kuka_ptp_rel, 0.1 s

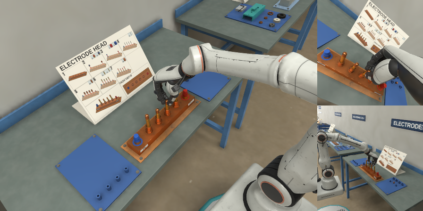R joints 5 -10 122 5 37 -31, 563 11 120, 1 2 -100, 99 12 1, 4, tips 22 53 176, 33 78 178, 8 79 177, -14 61 79, -32 60 72. Torso joints 408. Base. Camera 46 449 826, 54 -41 -73, -66 -75 -7

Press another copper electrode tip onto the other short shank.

PTP_REL {A1 -0.39, A2 -0.12, A3 0.17, A4 -1.23, A5 -0.38, A6 2.14}
SET_thumb({thumb_x 1.0, thumb_y -1.2, thumb_z 0.1})
SET_index({index_x 0.1, index_y 2.1, index_z 0.0})
SET_middle({middle_x 0.0, middle_y 2.1, middle_z 0.1})
